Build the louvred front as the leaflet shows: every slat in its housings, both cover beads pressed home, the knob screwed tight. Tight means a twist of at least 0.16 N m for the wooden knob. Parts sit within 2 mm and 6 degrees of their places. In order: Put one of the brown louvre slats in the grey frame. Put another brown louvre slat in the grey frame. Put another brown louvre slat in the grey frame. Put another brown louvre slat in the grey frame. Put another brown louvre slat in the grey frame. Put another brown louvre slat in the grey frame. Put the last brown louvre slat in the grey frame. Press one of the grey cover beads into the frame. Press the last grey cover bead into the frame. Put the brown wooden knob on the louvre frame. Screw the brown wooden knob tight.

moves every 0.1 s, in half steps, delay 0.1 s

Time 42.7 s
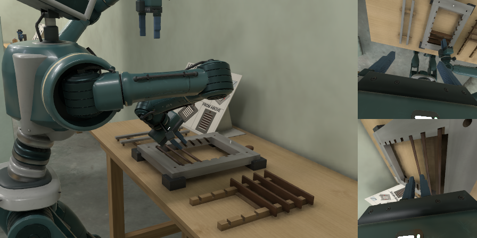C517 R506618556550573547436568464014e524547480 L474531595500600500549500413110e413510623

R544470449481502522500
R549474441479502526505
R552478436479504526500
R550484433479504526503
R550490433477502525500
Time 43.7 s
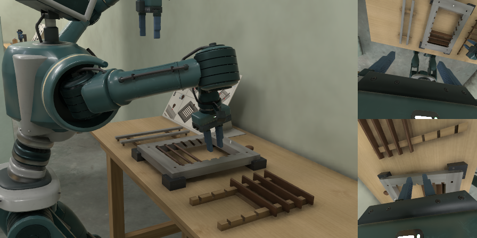C517 R532609523513598513415518451027e522534444 L474531595500600500549500413110e413511623

R555508428482502520500
R557512430486502514500
R558522432491500509500e495512475
R558534434
R553546444
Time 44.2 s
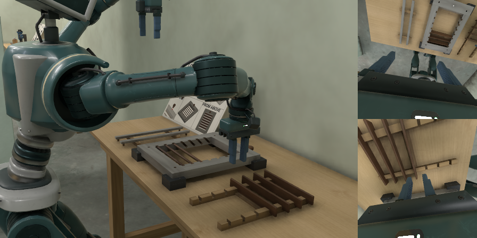C517 R547612504499600501413500451027e521538437 L474531595500600500549500413110e413510623

R544558453
R530566467
R518566482
R509554491
R502538498
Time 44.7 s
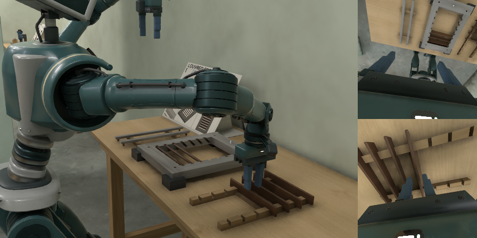C517 R555628495500600500413500451027e521545434 L474531595500600500549500413110e413510623

R500518500
hold
hold
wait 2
R496500500500502500493
R494500497500502500473
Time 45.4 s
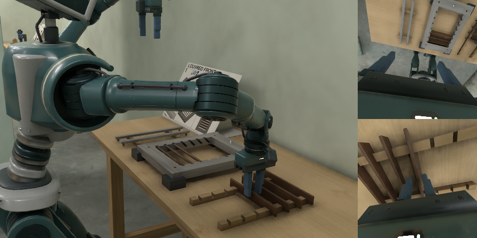C517 R556632495500600501413500451027e521547434 L474531595500600500549500413110e413510623

hold
hold
hold
hold
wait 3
R500492500
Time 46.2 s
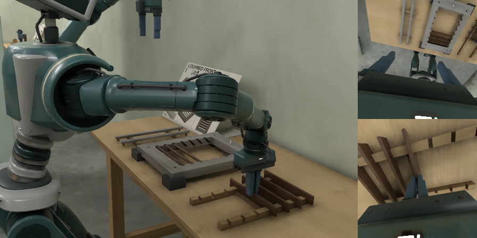C517 R555632494500600501413500451006e521547434 L474531595500600500549500413110e413510623

R500484500
R500474500
R500466500e497482496
R498464502e498480500
R493464507
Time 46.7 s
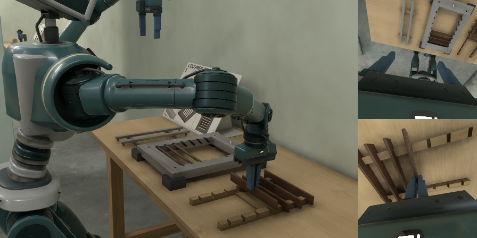C517 R555626494500600501413500452006e520545433 L474531595500600500549500413110e413510623

R483458520
R471450537
R457454555
R446462566500500498500
R445472574503500492500
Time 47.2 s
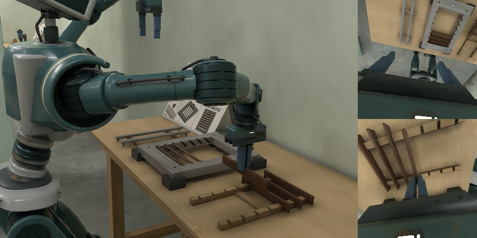C517 R548614503500600501412501452006e521540435 L474531595500600500549500413110e413510623

R446480578505500489500e509478545
R446486580510500483500e506476547
R444490580513500479500e506478551
R444496578513500475500e506480555
R446498582513500473500
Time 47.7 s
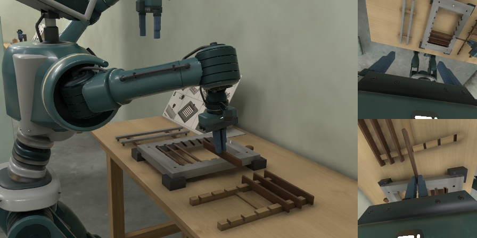C517 R533610524515599507414517452006e523534447 L474531595500600500549500413110e413510623

R446500582516500470500
R448500580518502468500
R453504573516502468500
R456506567516500468500
R460510566516500468500e484504597
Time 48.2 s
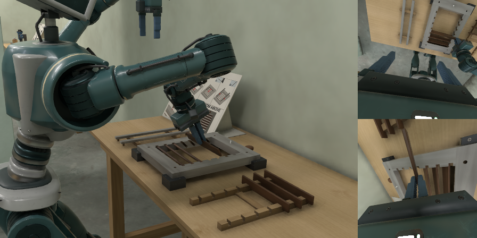C517 R520611545542589520423546457006e523531468 L474531595500600500549500413110e413510623

R464512562516500470500
R465520560515500472500
R470528553513500477500
R483530538508500487500
R495528524503500494500
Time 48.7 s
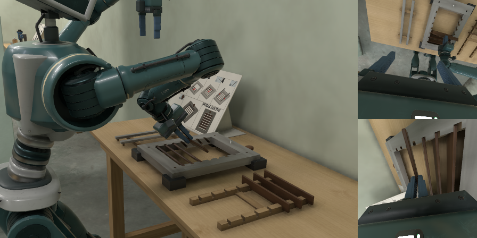C517 R511616560562573530437569464006e518536492 L474531595500600500549500413110e413510623

R503524512
R505516507
R505510505
R504506502
R502504500
